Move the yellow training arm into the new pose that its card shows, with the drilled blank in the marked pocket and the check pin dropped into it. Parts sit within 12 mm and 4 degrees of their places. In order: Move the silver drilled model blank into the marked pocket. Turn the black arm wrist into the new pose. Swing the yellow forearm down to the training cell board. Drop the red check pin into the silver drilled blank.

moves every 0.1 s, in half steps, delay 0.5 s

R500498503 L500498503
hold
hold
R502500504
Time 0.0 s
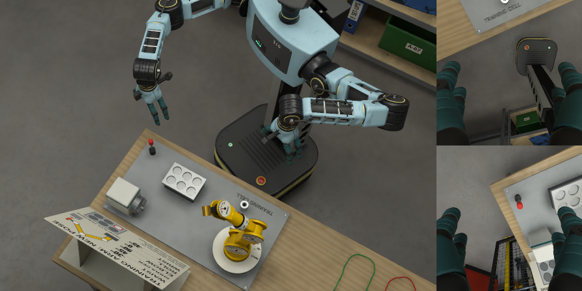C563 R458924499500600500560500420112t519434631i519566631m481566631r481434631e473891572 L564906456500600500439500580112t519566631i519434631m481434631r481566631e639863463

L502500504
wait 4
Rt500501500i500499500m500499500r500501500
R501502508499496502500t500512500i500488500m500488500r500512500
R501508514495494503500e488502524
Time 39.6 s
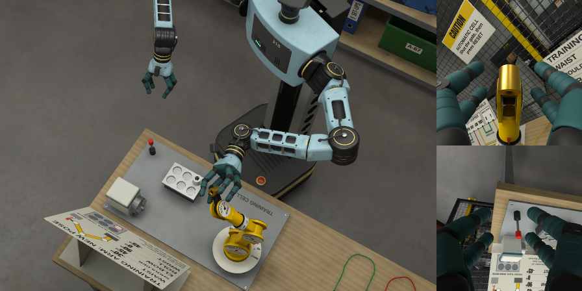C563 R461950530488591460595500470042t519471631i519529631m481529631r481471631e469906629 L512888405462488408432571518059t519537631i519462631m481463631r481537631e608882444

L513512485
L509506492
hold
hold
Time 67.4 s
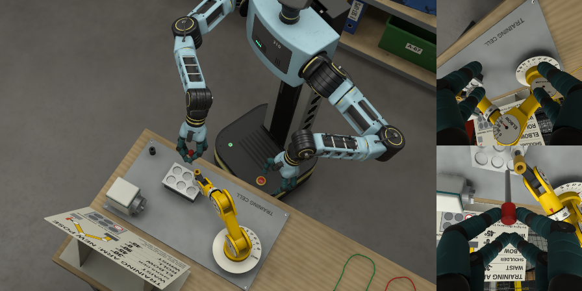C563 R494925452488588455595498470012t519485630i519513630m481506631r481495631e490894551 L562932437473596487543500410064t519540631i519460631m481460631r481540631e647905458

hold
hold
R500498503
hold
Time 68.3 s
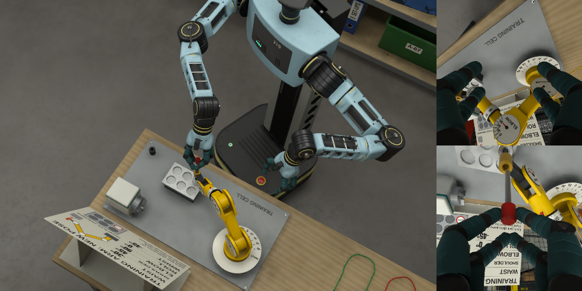C563 R497930448488588455595498470012t519485630i519513630m481506631r481495631e493895549 L562932437473596487543500410064t519540631i519460631m481460631r481540631e647905458

hold
hold
R500498506
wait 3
R499500504
R498502506
R496506507
R499508507i500479489
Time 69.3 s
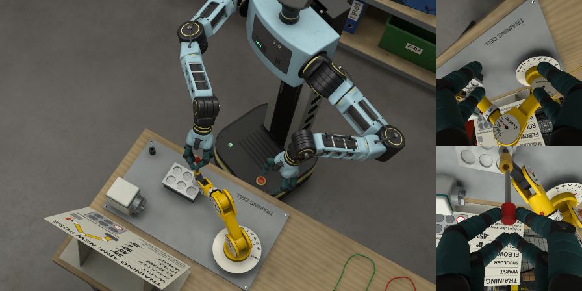C563 R497930449488588455595498470012t519485630i519513630m481506631r481495631e493895549 L562932437473596487543500410064t519540631i519460631m481460631r481540631e647905458

hold
hold
hold
hold
R499502504
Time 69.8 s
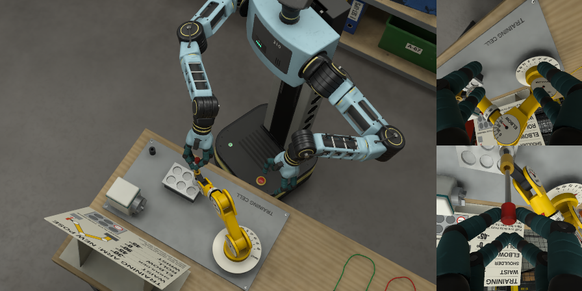C563 R497931449488588455595498470012t519485630i519513630m481506631r481495631e492896549 L562932437473596487543500410064t519540631i519460631m481460631r481540631e647905458

R499504504
R499508504
R500510503
R500512503
R500512503
R502512504
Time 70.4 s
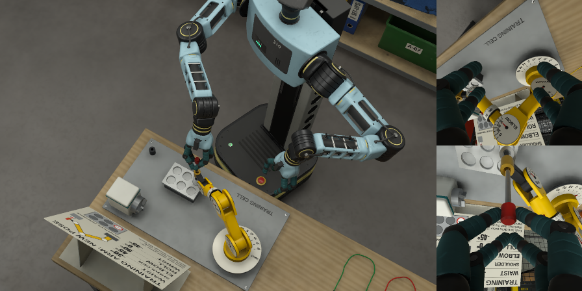C563 R497931449488588455595498470012t519485630i519513630m481506631r481495631e492896549 L562932437473596487543500410064t519540631i519460631m481460631r481540631e647905458

R502514504
R502516504
R499518504
R499518504
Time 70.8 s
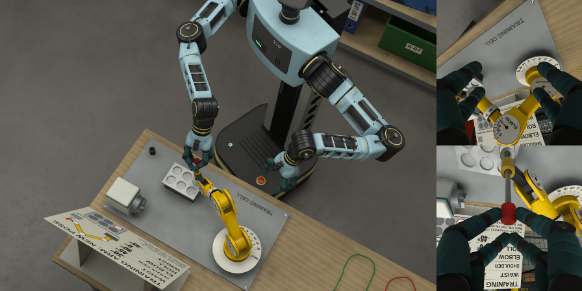C563 R496933449487588455595498470012t519485630i519513630m481506631r481495631e492897550 L562932437473596487543500410064t519540631i519460631m481460631r481540631e647905458

R500520503
R500520503
R502520504
R500516506
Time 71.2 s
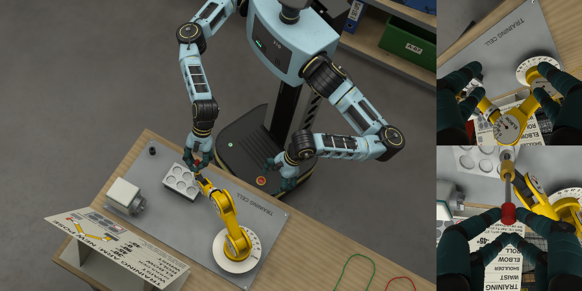C563 R497936449488588455595498470012t519485630i519513630m481506631r481495631e491899550 L562932437473596487543500410064t519540631i519460631m481460631r481540631e647905458

R500514506
hold
R502504504
hold
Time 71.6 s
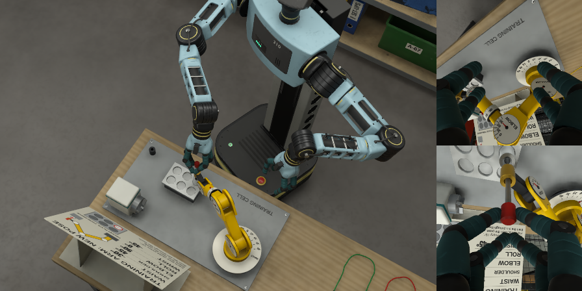C563 R497940449488588455595498470012t519485630i519513630m481506631r481495631e491900550 L562932437473596487543500410064t519540631i519460631m481460631r481540631e647905458

hold
hold
R500502503
R500506503
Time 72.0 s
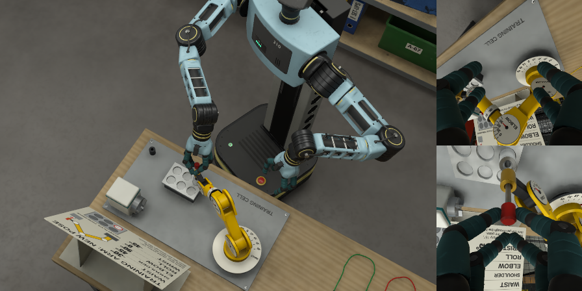C563 R496942449487588455595498470012t519485630i519513630m481506631r481495631e491902550 L562932437473596487543500410064t519540631i519460631m481460631r481540631e647905458

R500512503
R500514503
R500514503
R500514506
R500514506
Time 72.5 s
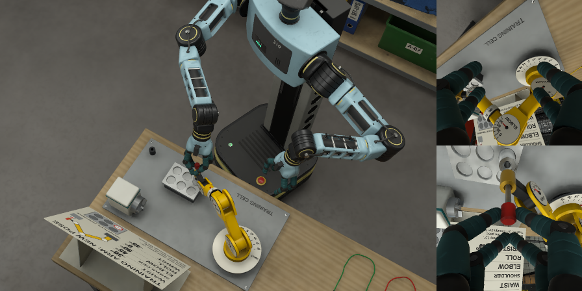C563 R497942449488588455595498470012t519485630i519513630m481506631r481495631e491902550 L562932437473596487543500410064t519540631i519460631m481460631r481540631e647905458

R500514506
R500514503
R500512503
R500510503
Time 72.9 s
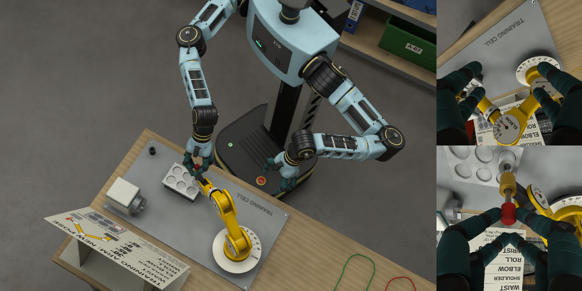C563 R497945449488588455595498470012t519485630i519513630m481506631r481495631e491903550 L562932437473596487543500410064t519540631i519460631m481460631r481540631e647905458

R500508503
hold
hold
hold
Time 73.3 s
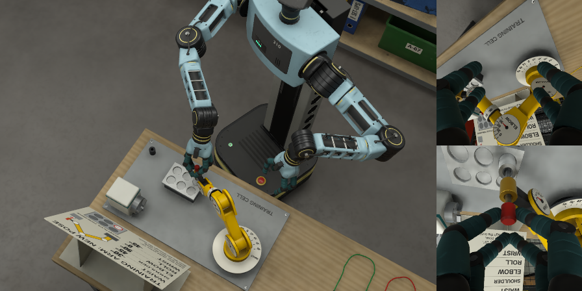C563 R497948449488588455595498470012t519485630i519513630m481506631r481495631e491904550 L562932437473596487543500410064t519540631i519460631m481460631r481540631e647905458

hold
Rt500507498i500489496m500489495r500512495
Rt500501500i500501500m500501500r500501500
Rt500498500i500502500m500502500r500498500
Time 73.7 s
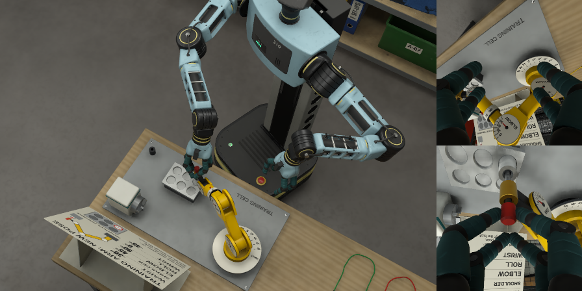C563 R496949449488588455595498470012t519485630i519513630m481506631r481495631e491905550 L562932437473596487543500410064t519540631i519460631m481460631r481540631e647905458

Rt500496500i500504500m500504500r500496500
Rt500489500i500510500m500515500r500484500
Rt500485500i500513500m500518500r500481500
Rt500492500i500508500
Rt500499500
Rr500496499
hold
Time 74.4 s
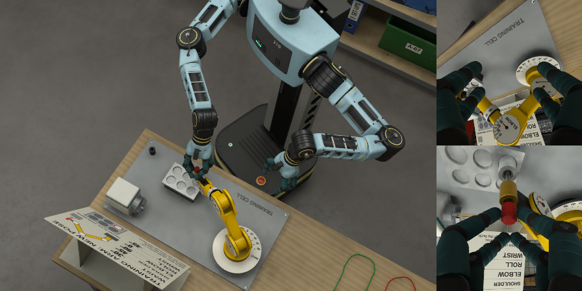C563 R496949449488588455595498470019t519482630i519517631m481509631r481492632e491905550 L562932437473596487543500410064t519540631i519460631m481460631r481540631e647905458

hold
hold
R502486510t500488500i500512500m500512499r500487500
R505472515t500476500i500524500m500524499r500476500
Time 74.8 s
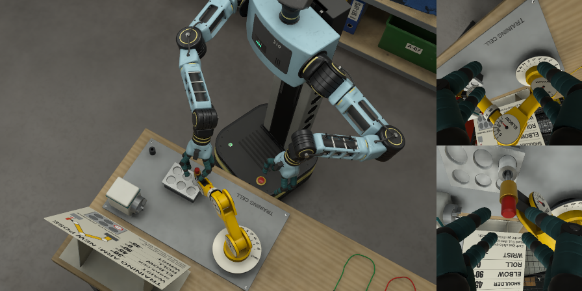C563 R496949449488588455595498470038t519472631i519526631m481526631r481475632e491905550 L562932437473596487543500410064t519540631i519460631m481460631r481540631e647905458

R509452523t500466500i500534500m500534500r500466500
R511440530t500474501i500528501m500527501r500473501
R509440536t500485500i500520499m500520499r500480499
R506450539t500493499m500510499
R505462541t500496499
